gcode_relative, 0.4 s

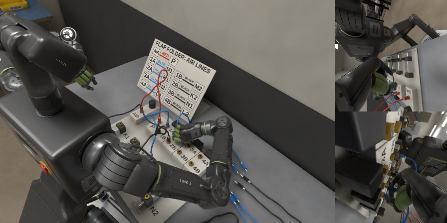R 420 -144 71, 17 87 -47, -98 18 -3, 1, tips 15 35 106, 18 57 108, 6 45 63, -10 43 55, -22 42 50. L 291 238 211, 31 -53 -79, 86 50 0, 13, tips 15 -27 124, 15 -67 125, 6 -44 74, -10 -41 66, -21 -39 60. Base. Camera -120 -462 826, 58 40 -71, 61 -79 6

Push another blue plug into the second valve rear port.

T1 G91 G1 X0.1 Y-0.1 Z-0.4 A0.2 B0.1 C0.0 S0.0
T1 M100 (thumb) 0.9 0.3 0.0
T2 G91 G1 X0.0 Y0.0 Z0.0 A0.0 B0.0 C0.0 S12.6
